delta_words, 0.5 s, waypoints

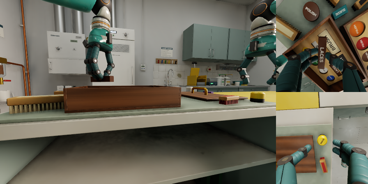R 436 -9 384, 0 100 0, 21 0 -98, 56, tips 0 -37 145, 12 36 146, -12 36 146. L -126 -26 373, -1 100 -1, 46 1 89, 15, tips 0 16 145, 12 -16 146, -12 -16 146. Base. Camera 939, 0 9 100, 100 0 0

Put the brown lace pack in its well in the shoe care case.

R right 0 open 1t500500500i500500500m500500500 L right 117 away 11 ccw 32 close 15t500489496i500507498m500507498
